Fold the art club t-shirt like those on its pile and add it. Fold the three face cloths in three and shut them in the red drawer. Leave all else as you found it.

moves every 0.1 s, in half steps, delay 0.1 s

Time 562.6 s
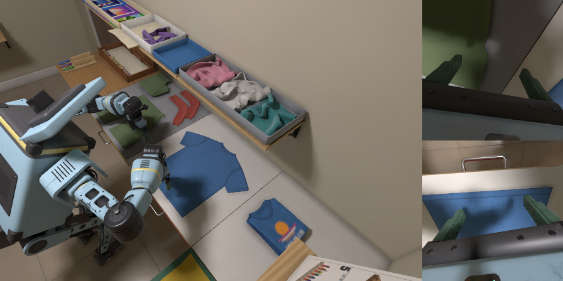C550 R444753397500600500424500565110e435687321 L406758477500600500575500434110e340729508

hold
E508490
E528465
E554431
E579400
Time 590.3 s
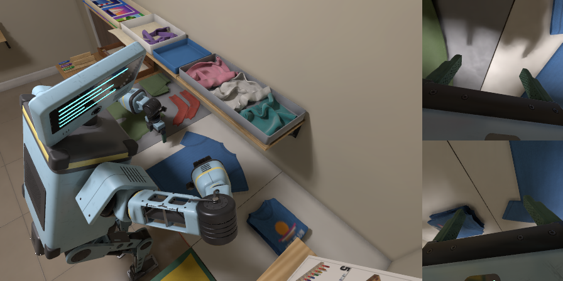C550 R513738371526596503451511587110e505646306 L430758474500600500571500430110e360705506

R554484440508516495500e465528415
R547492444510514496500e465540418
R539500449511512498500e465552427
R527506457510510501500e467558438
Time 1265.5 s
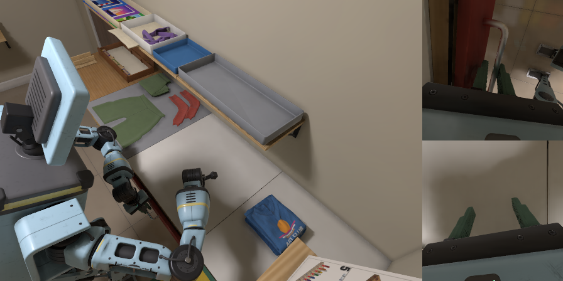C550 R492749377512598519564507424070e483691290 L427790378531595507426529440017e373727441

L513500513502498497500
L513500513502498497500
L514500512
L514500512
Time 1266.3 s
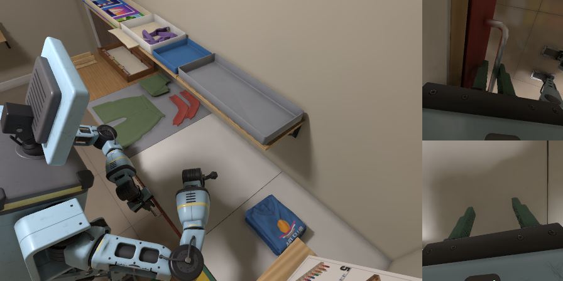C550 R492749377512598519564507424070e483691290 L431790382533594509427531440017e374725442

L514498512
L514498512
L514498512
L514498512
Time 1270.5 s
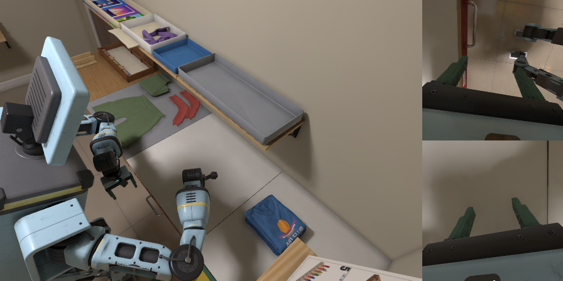C550 R492750377512598519564507424070e483691290 L408750381514599494418508444090e373714454

L500500500500500500500
L500500500
hold
hold
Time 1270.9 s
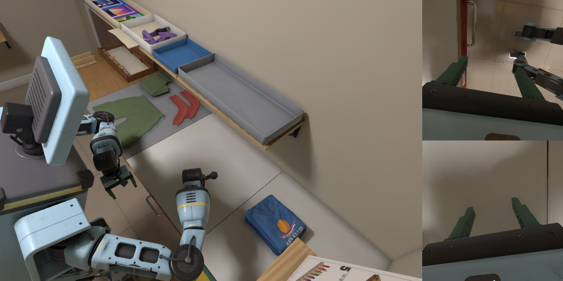C550 R492750377512598519564507424070e483691290 L407750381513599494418507444090e373714454

hold
hold
hold
hold
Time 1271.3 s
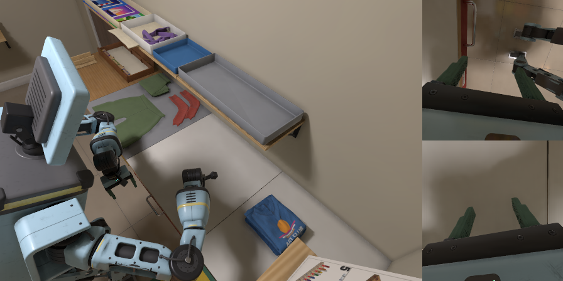C550 R492750377512598519564507424070e483691290 L407750382513599494418507444090e373714454

hold
hold
hold
hold
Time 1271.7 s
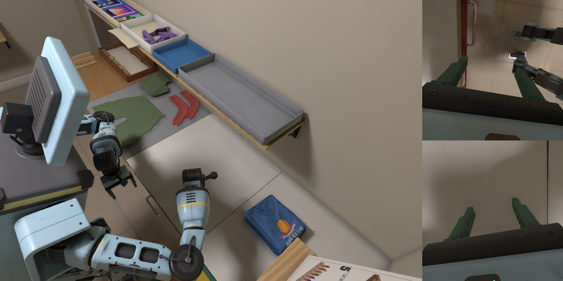C550 R492750377512598519564507424070e483691290 L407750382513599494418507444090e373714454

done
